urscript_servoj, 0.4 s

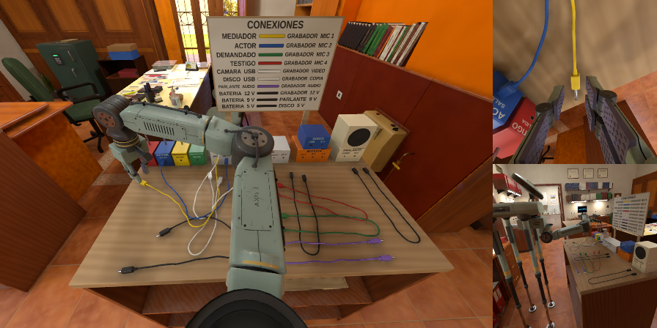R joints 8 99 -81 88 94 -88 21, 693 378 67, 10 18 -98, -87 49 0, 28. Torso joints 618. Base. Head 0 41. Camera 240 0 506, 75 0 -66, 0 -100 0
servoj([0.1321, 1.7246, -1.4215, 1.5356, 1.6466, -1.5300, 0.3614])
rq_move(195)
set_torso([0.618])
set_base([0.000, 0.000, 0.0000])
set_head([0.0009, 0.7191])

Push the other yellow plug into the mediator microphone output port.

servoj([0.1535, 1.6808, -1.4559, 1.5740, 1.6148, -1.4813, 0.3299])
rq_move(196)
